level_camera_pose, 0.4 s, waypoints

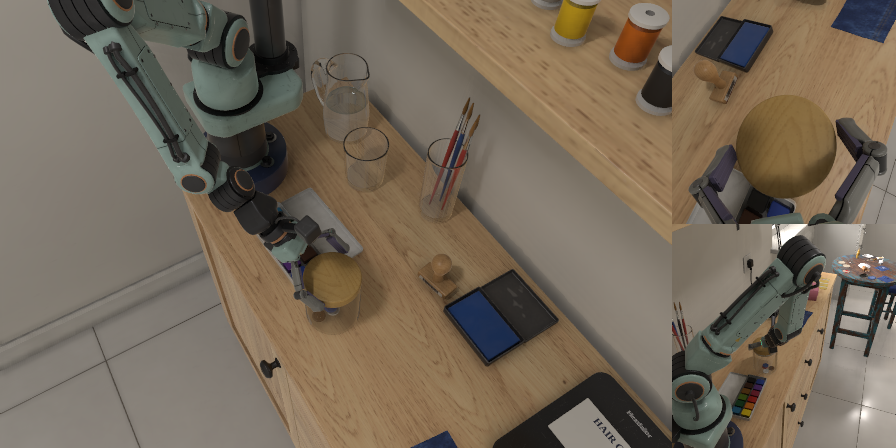R -4 731 422, 65 72 -25, -35 0 -94, 90. Camera 834, 0 82 58, 100 0 0
R499683355565572475465500406090

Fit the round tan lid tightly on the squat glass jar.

R499679356565572475465500406092
